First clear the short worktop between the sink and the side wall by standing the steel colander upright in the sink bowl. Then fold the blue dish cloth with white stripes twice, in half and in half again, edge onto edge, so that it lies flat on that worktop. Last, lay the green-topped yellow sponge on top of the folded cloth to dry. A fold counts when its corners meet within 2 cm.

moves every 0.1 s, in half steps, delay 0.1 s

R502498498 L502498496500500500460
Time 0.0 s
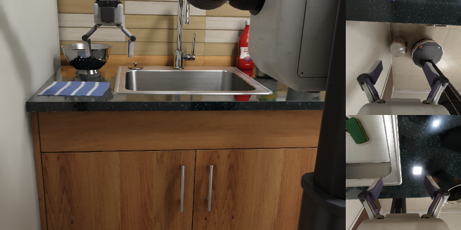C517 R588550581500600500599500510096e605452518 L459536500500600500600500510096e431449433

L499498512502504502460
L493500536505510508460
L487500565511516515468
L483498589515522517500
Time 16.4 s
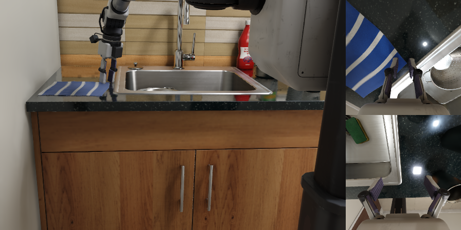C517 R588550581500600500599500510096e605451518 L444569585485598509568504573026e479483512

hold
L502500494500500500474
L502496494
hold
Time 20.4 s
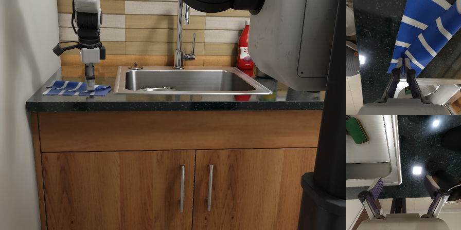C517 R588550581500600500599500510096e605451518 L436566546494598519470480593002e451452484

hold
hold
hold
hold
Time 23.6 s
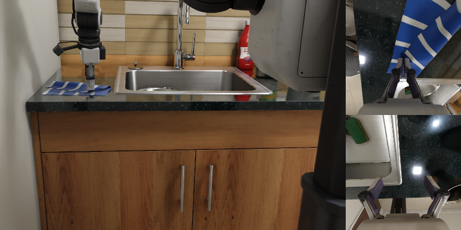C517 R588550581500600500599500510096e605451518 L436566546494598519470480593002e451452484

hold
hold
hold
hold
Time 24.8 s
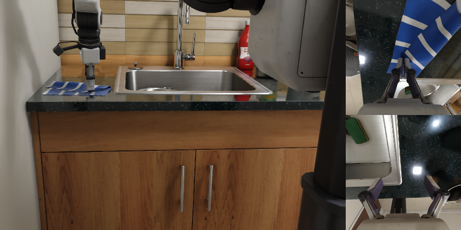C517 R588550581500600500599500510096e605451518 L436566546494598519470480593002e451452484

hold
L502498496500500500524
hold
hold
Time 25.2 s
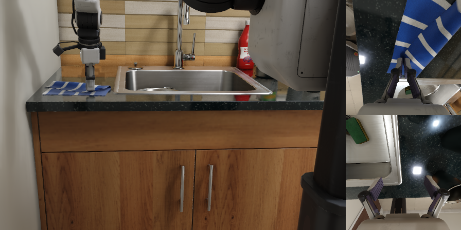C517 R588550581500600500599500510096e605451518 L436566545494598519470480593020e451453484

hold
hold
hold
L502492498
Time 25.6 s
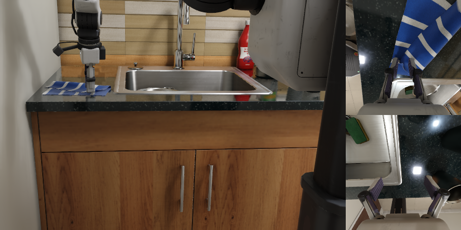C517 R588550581500600500599500510096e605451518 L436566545494598519470480593026e451453484

L500474498
L498458498500502502500
L490458501500510502500
L481470507496518504500
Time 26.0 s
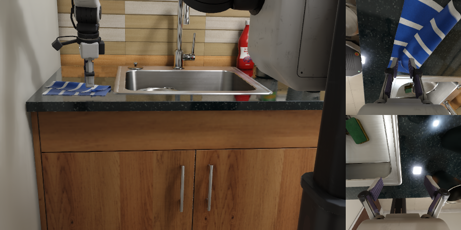C517 R588550581500600500599500510096e605451518 L435560546494598519473480594026e451450481

L469484512494526504500
L463494515494532506500
R502500498 L459498517494534506500
L459498517494534506500
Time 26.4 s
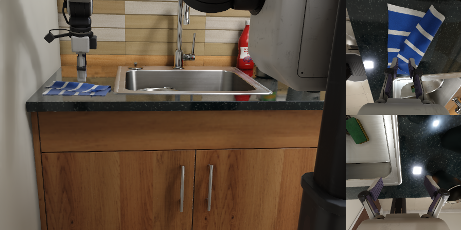C517 R588551581500600500599500510096e605451518 L427559549495599516493483598026e451453483

L459498517494532506500
L459498515493532507500
L459498515493534507500
L459496517493534507500
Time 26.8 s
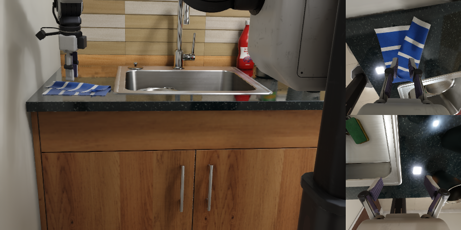C517 R588550581500600500599500510096e605451518 L418559553494599512517489598026e452459488

L459496517496534506500
L461496517496532506500
L463498515494530506500
L469498512495528508500
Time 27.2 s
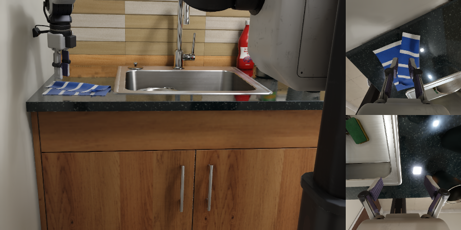C517 R588550581500600500599500510096e605451518 L411559557494599510537493593026e453466491

L482498505
L496496500500506502500
hold
L504496496
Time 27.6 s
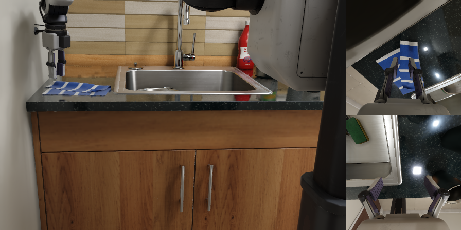C517 R588550581500600500599500510096e605451518 L407559558493599509546496589026e454473494

hold
L502510496
L502528498
L500536498
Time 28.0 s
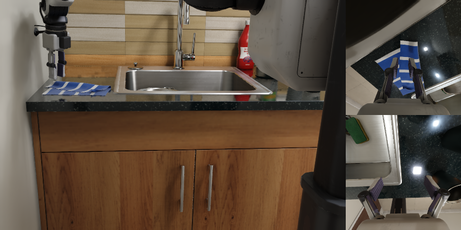C517 R588550581500600500599500510096e605451518 L407561558493599508546496589026e454473494

L502532498
L502524496
L504520494
L504512494
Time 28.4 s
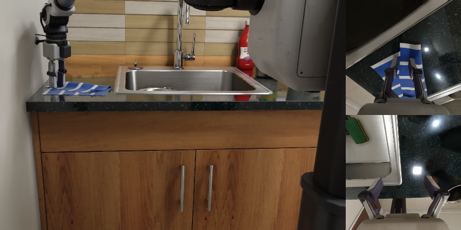C517 R588550581500600500599500510096e605451518 L407568559493599508546496589026e454480496

hold
L504500496500500500497
L502500496500500500496
hold
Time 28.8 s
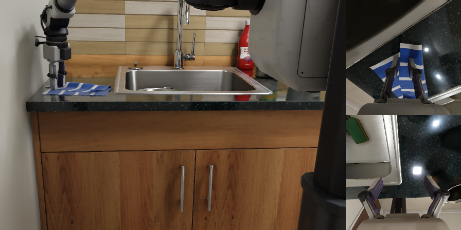C517 R588550581500600500599500510096e605451518 L407569559493599508546496589022e455481496

hold
hold
L502500496500500500490
L502500496500500500490
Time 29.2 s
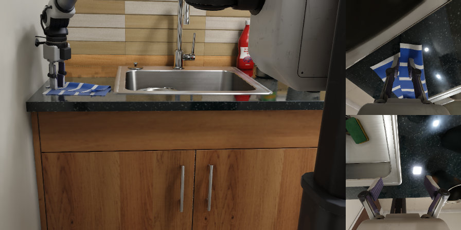C517 R588550581500600500599500510096e605451518 L407569559493599508546496589012e455482496

L504498496502500500494
L504498496502500502494
L502498494500500502495
L504498494500500500500
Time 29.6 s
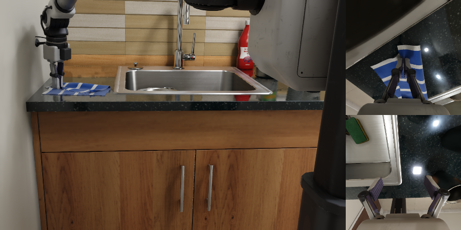C517 R588550581500600500599500510096e605451518 L407569559492599509546496589002e455481496

hold
hold
hold
hold
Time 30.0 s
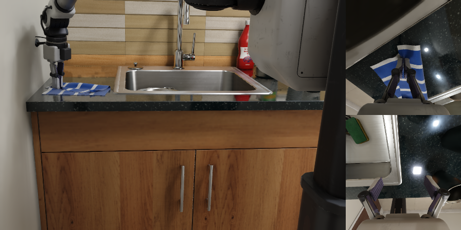C517 R588550581500600500599500510096e605451518 L407569559493599509546495589002e455481496

L505488492
L505478488
L505472486
L507472487
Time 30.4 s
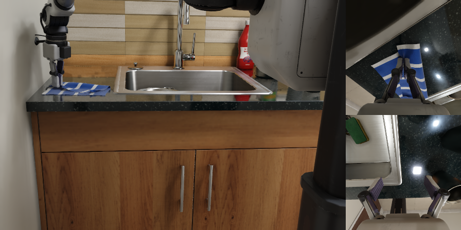C517 R588550581500600500599500510096e605451518 L407566557493599509546495588002e454476495

L507480491
hold
hold
hold
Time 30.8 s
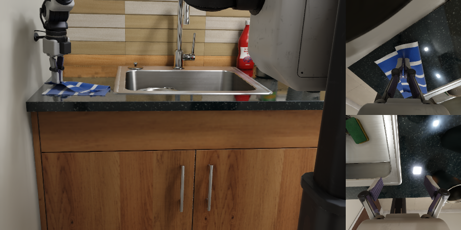C517 R588550581500600500599500510096e605451518 L407564557493599509546496589002e453474494

L507488483498486498500
L515478467496472496500
L518478455494466494500
L520490449493466491500
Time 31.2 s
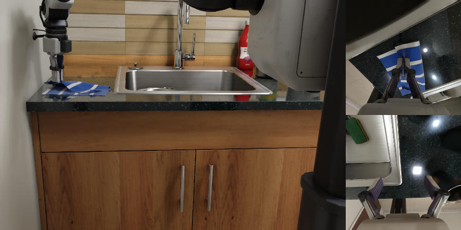C517 R588550581500600500599500510096e605451518 L409561552494600506532496595002e451468491

L520506451493468491500
L518516455494470494500
L515524461494470494500
L513526467494472496500
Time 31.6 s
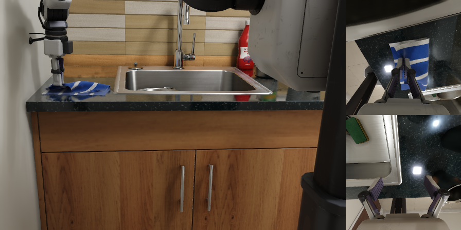C517 R588550581500600500599500510096e605451518 L412565543498600501511499599002e449465487

L510518479496482496500
hold
hold
hold
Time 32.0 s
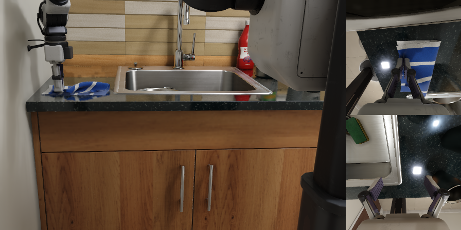C517 R588550581500600500599500510096e605451518 L413567541500600500503500600002e448466486

hold
L502496498500500502524
hold
hold
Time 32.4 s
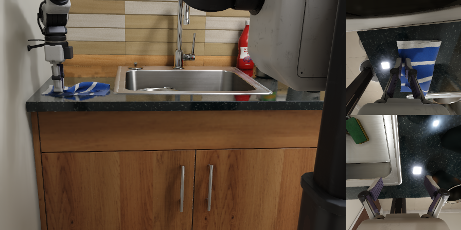C517 R588550581500600500599500510096e605451518 L413567541500600500503500600026e448466486

hold
hold
hold
L504498494
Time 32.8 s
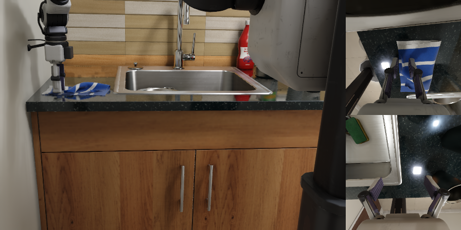C517 R588550581500600500599500510096e605451518 L413567541500600500503500600026e448466486

L503500484
L502500474
L500494472
L504484476
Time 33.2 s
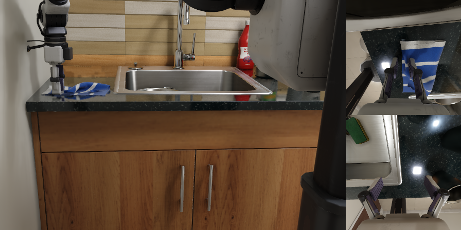C517 R588550581500600500599500510096e605451518 L413568538500600500503500600026e447465485

L509466487500496500500
L518456497500492500500
L536464507502480500500
L553478514502470500500
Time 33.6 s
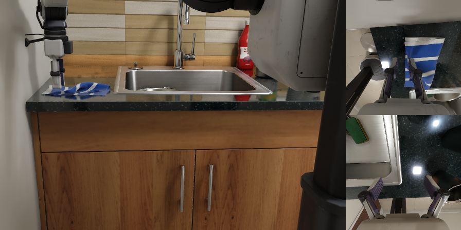C517 R588550581500600500599500510096e605451518 L416561537500600501496499600026e446458480

L561488517502466500500
L563490519502464500500
L563490519502464500500
L561490517502466500500
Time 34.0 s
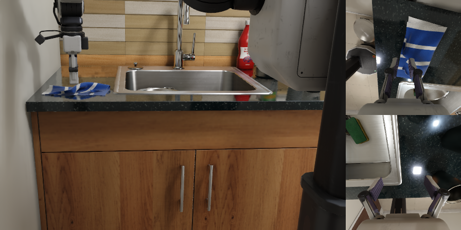C517 R588551581500600500599500510096e605451518 L428559542498600502472498596026e451453483

L557492515502468500500
L547494512502472498500
L530494506502484498500
L512496501
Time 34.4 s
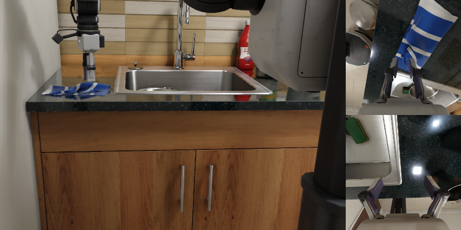C517 R588550581500600500599500510096e605451518 L437558545498600503454497589026e455450487

hold
hold
L506516498500492500504
L512534501500486500500
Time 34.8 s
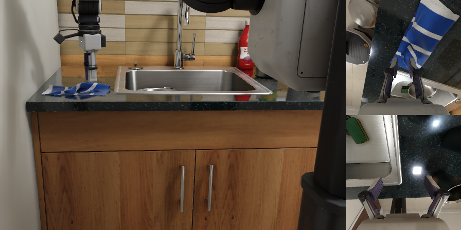C517 R588550581500600500599500510096e605451518 L438559545498600503453497588030e456451487

L512540501500488500500
L506528498502494500500
L502522496502496500500
L502518496
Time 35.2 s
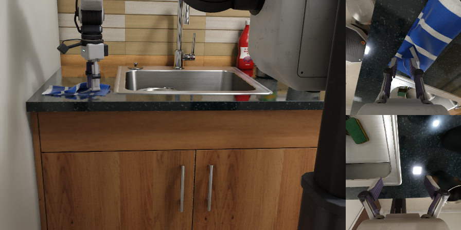C517 R588551581500600500599500510096e605451518 L439567545498600503447497585030e457455490

L502510496
hold
hold
hold
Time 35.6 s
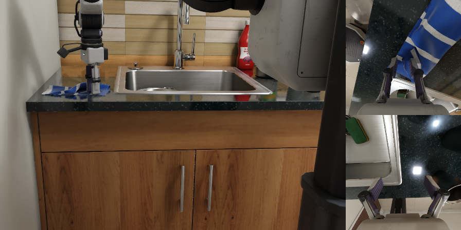C517 R588550581500600500599500510096e605451518 L439568545498600503447497585030e457456491

hold
L502496498500500500470
hold
hold
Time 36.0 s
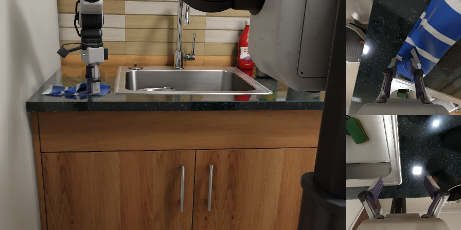C517 R588550581500600500599500510096e605451518 L439568545499600503447497585014e457456491

L502498496
hold
hold
hold
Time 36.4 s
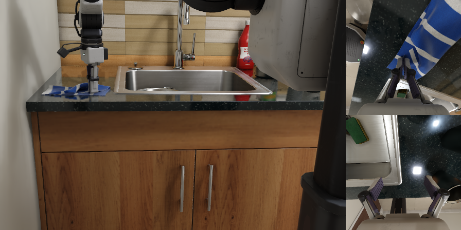C517 R588550581500600500599500510096e605451518 L439568545499600503447497585002e457456491

hold
L515490493498486500500
L527484488498474500500
L535484487498468500500
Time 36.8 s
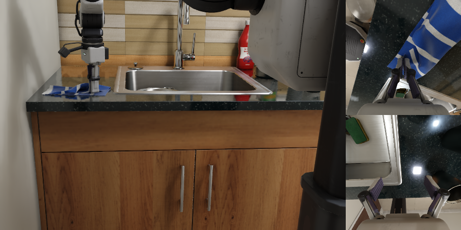C517 R587550581500600500599500510096e605451518 L441567544498600502440497580002e457454491

L537490485498470498500
L535498485496468496500
L531504484496468496500
L519504489498478498500
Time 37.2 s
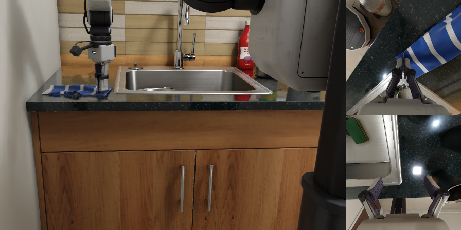C517 R588550581500600500599500510096e605451518 L448567542500600500424500565002e459452491

hold
hold
hold
L502496496500500500524
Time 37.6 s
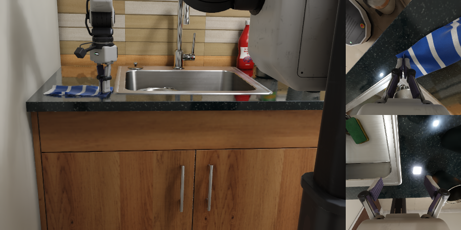C517 R588550581500600500599500510096e605451518 L448567541500600500421500562002e460451491

hold
hold
L502498498
hold
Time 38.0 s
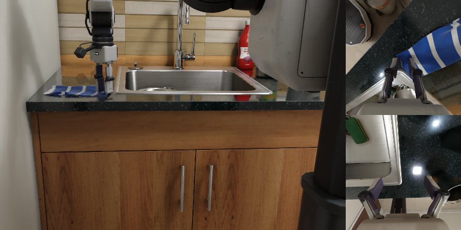C517 R588550581500600500599500510096e605451518 L448567541500600500421500562026e459451491

hold
hold
hold
L509498493
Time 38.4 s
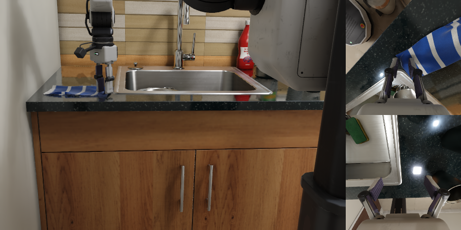C517 R588550581500600500599500510096e605451518 L448567541500600500421500562026e460452491

L517502485
L522496482
L522484482
L513470489500502500500
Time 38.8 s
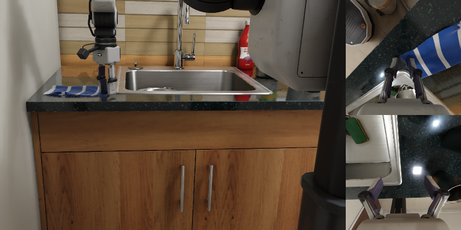C517 R588550581500600500599500510096e605451518 L452566539500600500421500562026e460449490

L502462496500506500500
L494466500500514500500
L492478499500526500500
L492486499500534500500
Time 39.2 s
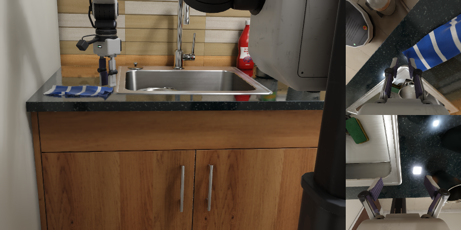C517 R588550581500600500599500510096e605451518 L451561539500600500426500567026e459446487

L492490501500538500500
L492490501500538502500
L490492501500538502500
L490492501500538500500
